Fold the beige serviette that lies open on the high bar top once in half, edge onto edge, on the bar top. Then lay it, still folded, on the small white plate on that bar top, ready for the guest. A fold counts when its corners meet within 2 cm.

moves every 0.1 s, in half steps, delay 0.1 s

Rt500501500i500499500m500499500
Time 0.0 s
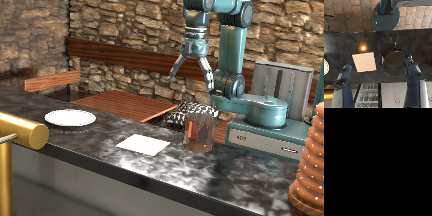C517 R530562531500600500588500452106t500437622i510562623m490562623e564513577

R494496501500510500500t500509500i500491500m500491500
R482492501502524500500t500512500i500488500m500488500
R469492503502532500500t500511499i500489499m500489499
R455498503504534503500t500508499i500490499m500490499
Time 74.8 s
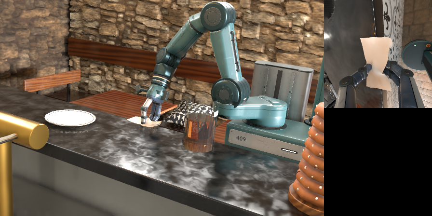C517 R500607568476589461546546576020t500480622i510514623m490514623e549517568

R504498503493500505500t500524490i500485494m500485494
R504498503491500505500t500501501i500501501m500500501
R504498503491500505500t500497502i500500501m500499500
R504500501493500505500t500495503i500501501m500499500
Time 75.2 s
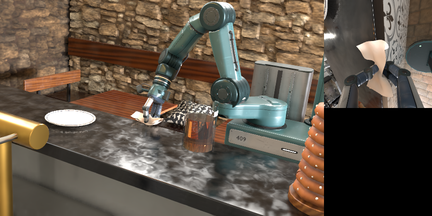C517 R501607569473585456545552573002t500492619i510509621m490509622e549517570

R502500500t500501500i500497500m500497499
Rt500503499m500497499
Ri500497499m500497499
Rt500501500i500499500m500498500
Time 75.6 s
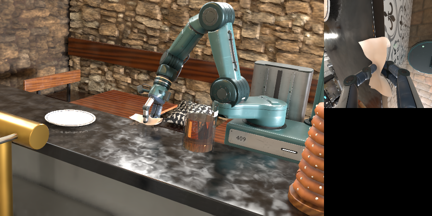C517 R501607569471584454544554572002t500491620i510507622m490507621e549517572

Rt500499501i500501500m500499500
Rt500497502i500502501m500500501
hold
R503500496m500500501
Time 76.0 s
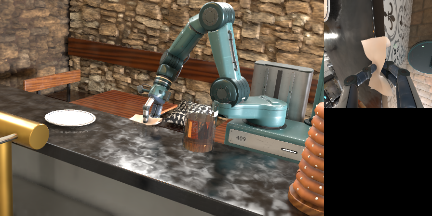C517 R501607569471584454544554572004t500490621i510508622m490507622e549517572

Ri500501501
hold
Rt500499500
hold
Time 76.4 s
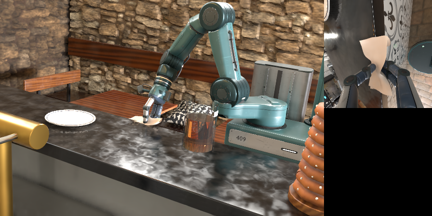C517 R501607569471584454544554572006t500489622i510509623m490508623e549517571

R502498498498500500500
R502496500494500501500
R502494502491500505500
R504492503491500507500t500498501i500504500m500506500
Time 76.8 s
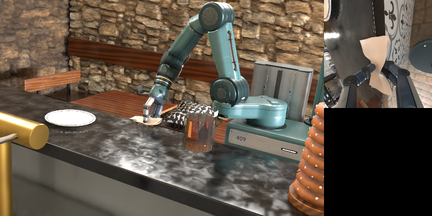C517 R501606569471582451543557570007t500488622i510509623m490508623e549517572

R504492501491500505500m500507500
R502496500495500503500m500505500
hold
hold
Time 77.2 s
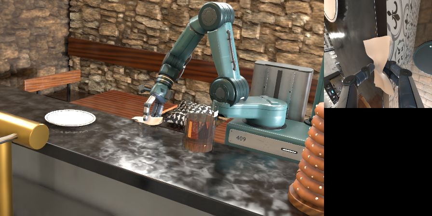C517 R501605569468579447541562567013t500486622i510513623m490514623e549517574

Rt500502500i500499500m500499500
Rt500506500i500494500m500493500
hold
hold
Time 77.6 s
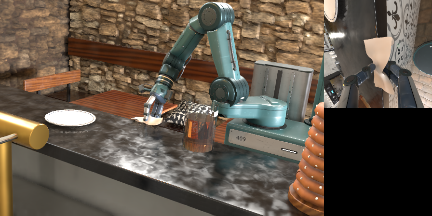C517 R501605569468579447541562567007t500489622i510510623m490511623e549517574

hold
hold
hold
hold
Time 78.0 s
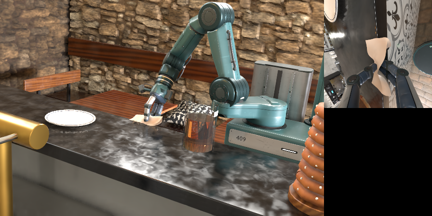C517 R501605569468579447541562567001t500492622i510507623m490507623e549517574

hold
hold
R502498498
R502494498
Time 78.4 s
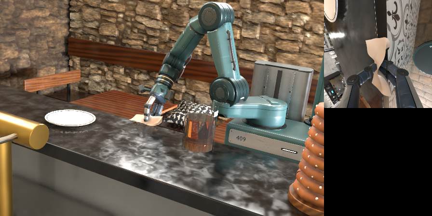C517 R501605569468579447541562567001t500492622i510507623m490507623e549517574

R500488498
R499482496498500502500m500499500
R497476493
R491472491495502503500
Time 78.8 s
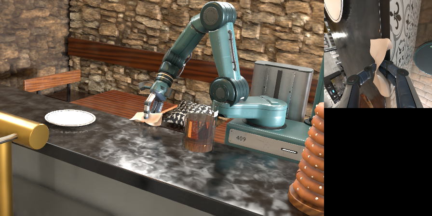C517 R501602569467578447541562566001t500492622i510507623m490507623e550517573

R484472485491504505500
R476474484489506506500
R470476483489508508500
R470482485491508507500
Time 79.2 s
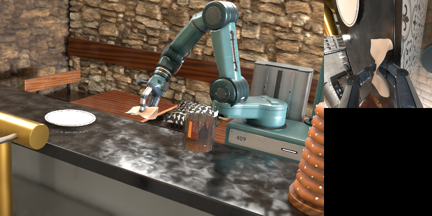C517 R495595565461572443541569560000t500492622i510507623m490506623e551516571

R473486490493508505500
R484492496495506503500
hold
hold
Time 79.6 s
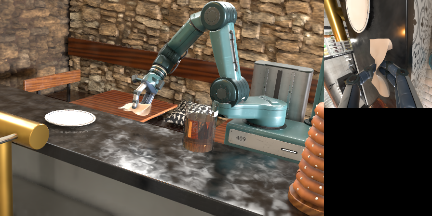C517 R491594564458570442542572556000t500492622i510507623m490506623e550516571

hold
hold
hold
hold
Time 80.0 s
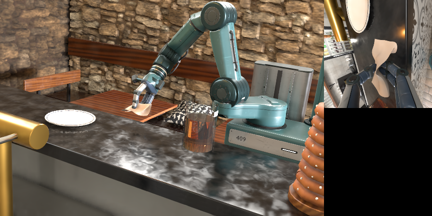C517 R491594564458570442542572556000t500492622i510507623m490506623e550516571

hold
R484496496500504500500
R465492491500506500500
R445492487502508500500
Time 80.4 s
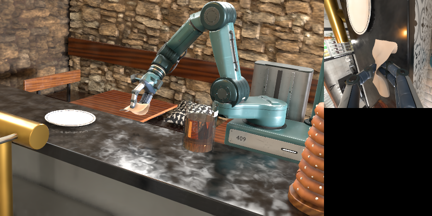C517 R488593564457570443543572555000t500492622i510507623m490506623e550517571

R431490485502512500500
R426490482500512500500
R426492482500512500500
R426494484502514500500
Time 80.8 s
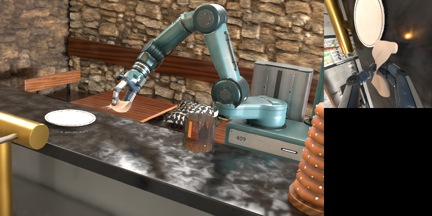C517 R473592560453570447547571552000t500492622i510507623m490506623e544519570

R426494484502514502500
R426496484502512502500
R426498484500512500500
R427500485500514500500
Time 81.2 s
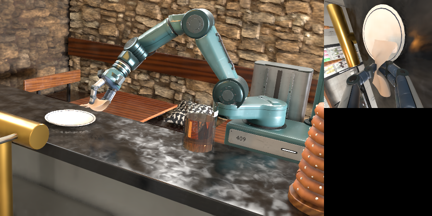C517 R456591557449571452552570548000t500492622i510507623m490506623e535523568

R429502485502514502500
R437504486502512502500
R447506490500510500500
R462506494
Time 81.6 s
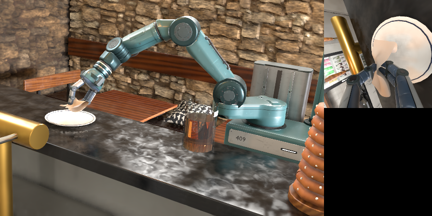C517 R440592554445572457557570544000t500492622i510507623m490506623e525530567

R478506497500504502500
R492504497
R500498498
hold
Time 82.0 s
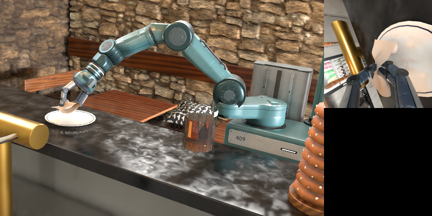C517 R435594553444572459558570543000t500492622i510507623m490506623e521533567

hold
hold
hold
R504498503
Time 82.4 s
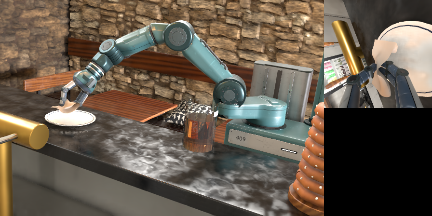C517 R435594553444572459558570542000t500492622i510507623m490506623e521533567

R503498505
hold
hold
hold
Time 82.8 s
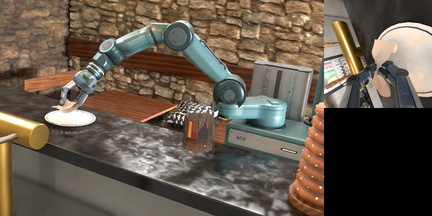C517 R435594553444572459558570542000t500492622i510507623m490506623e521533567

R504508499
R506516499500500498500
R508520501503500496500
R509520505
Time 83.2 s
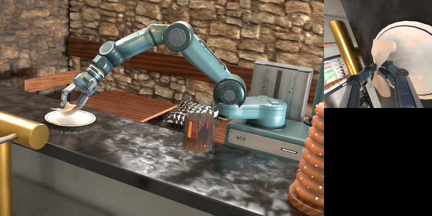C517 R436596553445572459558569543000t500492622i510507623m490506623e521534567

R511516506503500496500
R513514506503500496500
R513512508503500496500
R511508508503500496500
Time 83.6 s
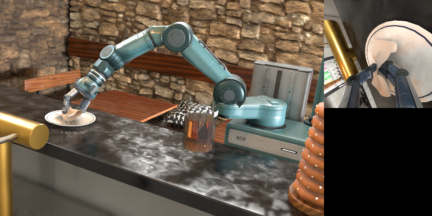C517 R438600555446575460560567544000t500492622i510507623m490506623e520535567

R509506505503500496500
R510502504503500496500
hold
R504500501
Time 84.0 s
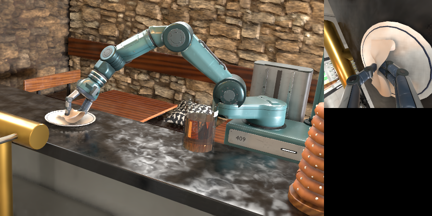C517 R439602556449577462562564545000t500492622i510507623m490506623e520534568

hold
hold
hold
R502502502
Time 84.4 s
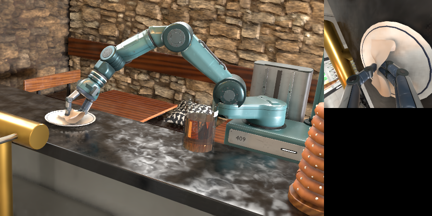C517 R439602556449577462562564545000t500492622i510507623m490506623e520535568

R502502502502500502500
hold
R504498499
hold
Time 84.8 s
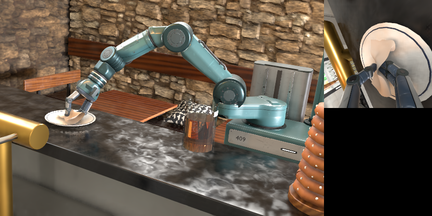C517 R439603556448577462561564546000t500492622i510507623m490506623e520535568

Rt500493500
Rt500487500
Rt500486500
Rt500488500
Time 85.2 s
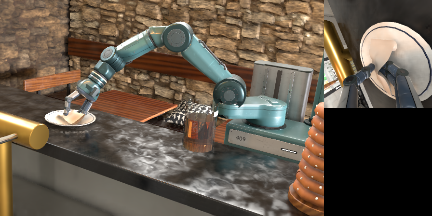C517 R439603556448577462561564546009t500484623i510507623m490506623e520535567

hold
hold
hold
hold
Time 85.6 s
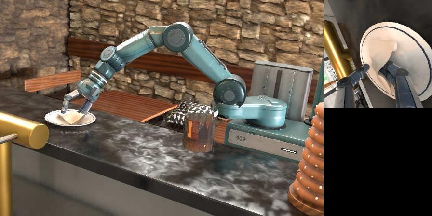C517 R439602556448577462561564546018t500475623i510507623m490506623e520535567

hold
hold
Rt500485500
hold
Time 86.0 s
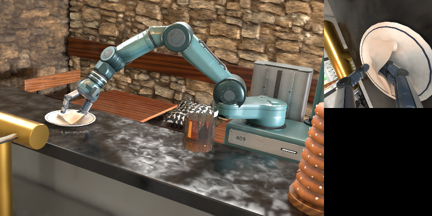C517 R439602556448577462561564546018t500474623i510507623m490506623e520535567

hold
hold
hold
hold
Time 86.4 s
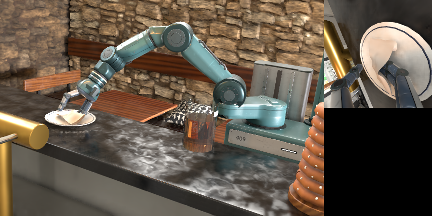C517 R439602556448577462561564546032t500460623i510507623m490506623e520535567

hold
hold
hold
R506500503498500500500
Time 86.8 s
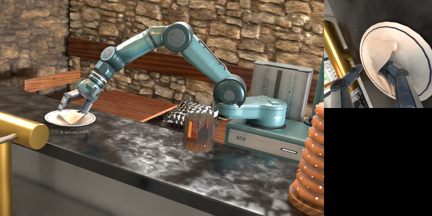C517 R439602556448577462561564546033t500460623i510507623m490506623e520535567

R509500505
R513498508500500498500
R515498508503500496500
R519498511503502496500
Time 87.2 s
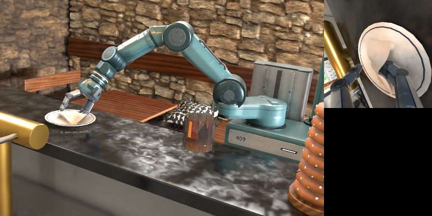C517 R441603557449577462562564546033t500460623i510507623m490506623e521534568

R518498513503500496500
R518496513503500496500
R517496511503500496500
R515496508503500496500
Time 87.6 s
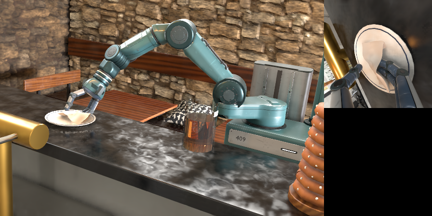C517 R444602560451580464564561547033t500460623i510507623m490506623e523532569

R511496506503500496500
R508498503
hold
hold
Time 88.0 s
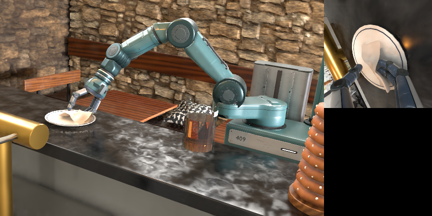C517 R446602561453581465565559548033t500460623i510507623m490506623e524531569

hold
hold
hold
R504498499
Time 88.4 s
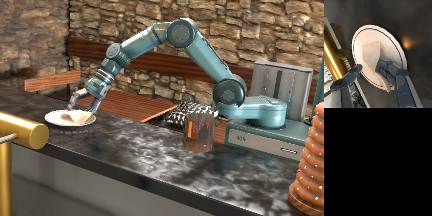C517 R446602561453581465565559548033t500460623i510507623m490506623e524531569

hold
hold
hold
R506498503500500498500
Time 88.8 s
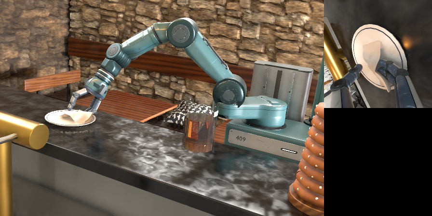C517 R446602561453581465565559548033t500460623i510507623m490506623e524531569

R511496508503500496500
R515496510503500496500
R517496511503500496500
R517494511503500496500
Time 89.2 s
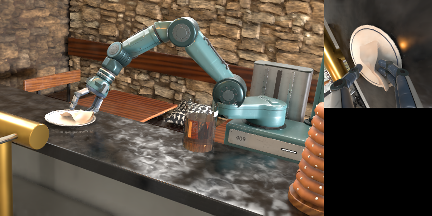C517 R448602562455582466567557548033t500460623i510507623m490506623e524531569

R519492511503500496500
R518490513i500500501
R515490510i500501501
R509494505
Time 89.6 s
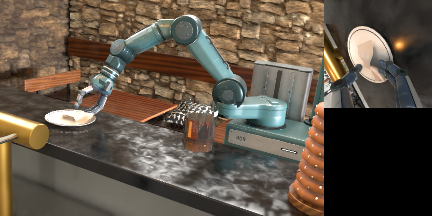C517 R451600565456584467568555549032t500460623i510507623m490506623e527529569

hold
hold
hold
R498488502
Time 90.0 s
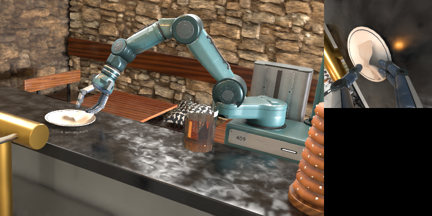C517 R452600565456584467568554549033t500460623i510507624m490506623e527528570

R491478503502500500500
R480478501
R466484499
R455492493
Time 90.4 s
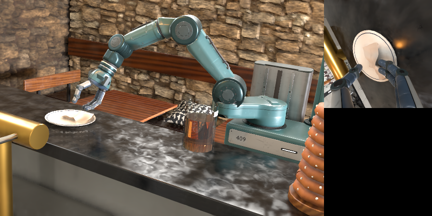C517 R448596565456584468568554550033t500460623i510507624m490506623e526529570

R450500486502500498500
R456510483
R466518483
R480520487
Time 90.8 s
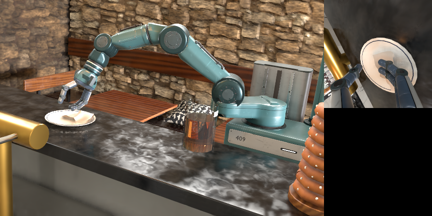C517 R436599562458585469569552551033t500460623i510507624m490506623e516538570

R493518493
R500514498
R502510500
hold
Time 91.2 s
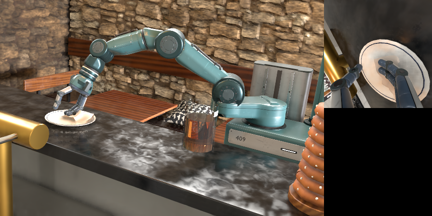C517 R435602561457585469568553550033t500460623i510507624m490506623e515541570

R504502501
hold
hold
hold
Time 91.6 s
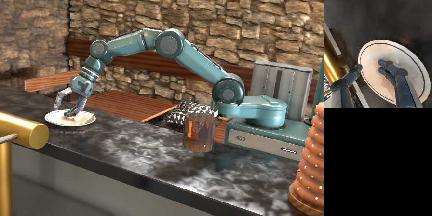C517 R435603561457585469568553551033t500460623i510507624m490506623e515541570

hold
hold
R499498504
R497500506498498500500
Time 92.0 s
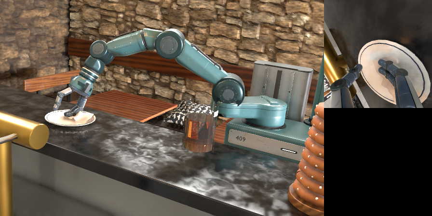C517 R435603561457585469568553551033t500460623i510507624m490506623e515541570

R497500506
R495498505500500500500
R495498503
R495498503
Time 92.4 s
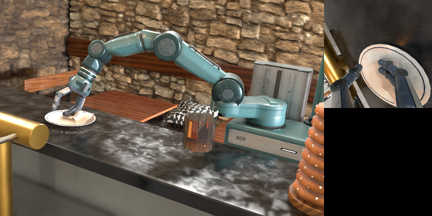C517 R433603562458585468568553551033t500460623i510507624m490506623e514543571

hold
hold
hold
hold
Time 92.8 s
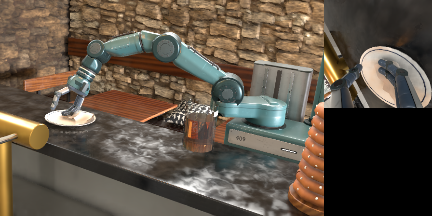C517 R432603563458585468568553551033t500460623i510507624m490506623e513544572

hold
hold
R504492499
R507484497
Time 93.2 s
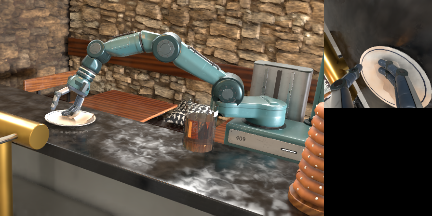C517 R432603563458585468568553551033t500460623i510507624m490506623e513544571

R513486494
R520492491
R517502493
R511510496
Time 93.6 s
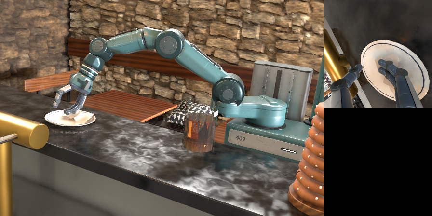C517 R435601561458585468568553550033t500460623i510507624m490506623e515541570

R506512499
R504508503
hold
R504500501
